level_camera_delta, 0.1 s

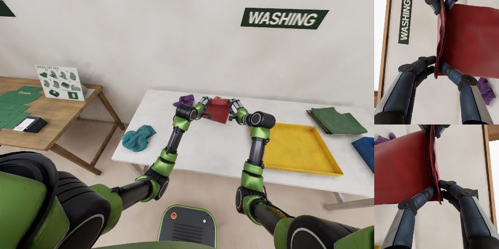R 253 526 565, -35 8 93, 2 -100 9, 3, tips 0 -8 146, 12 11 148, -12 13 147. L 125 523 582, 59 8 80, -1 100 -9, 2, tips 0 11 146, 12 -8 148, -12 -9 148. Base. Head 8 52. Camera 861, 0 79 61, 100 0 0

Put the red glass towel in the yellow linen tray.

R505495525501500500497t500516492i500486494m500487495 L505496525501499500498t500484493i500513494m500515493 B500500500
